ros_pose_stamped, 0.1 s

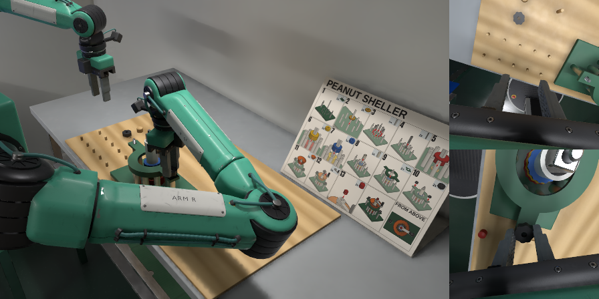R 472 -126 126, 0 0 -100, 95 30 0, 27. L 515 211 201, 0 0 -100, 0 -100 0, 44. Camera -71 -777 723, 63 55 -54, 66 -75 1
right_pose: {position: {x: 0.4723, y: -0.1264, z: 0.1260}, orientation: {x: 0.592, y: 0.806, z: -0.002, w: 0.000}}
right_gripper: {position: 0.0272}
left_pose: {position: {x: 0.5155, y: 0.2106, z: 0.2012}, orientation: {x: 1.000, y: -0.002, z: 0.000, w: 0.001}}
left_gripper: {position: 0.0439}

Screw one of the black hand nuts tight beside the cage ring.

right_pose: {position: {x: 0.4721, y: -0.1264, z: 0.1263}, orientation: {x: 0.592, y: 0.806, z: -0.002, w: 0.000}}
right_gripper: {position: 0.0422}
left_pose: {position: {x: 0.5152, y: 0.2108, z: 0.2012}, orientation: {x: 1.000, y: -0.001, z: 0.000, w: 0.000}}
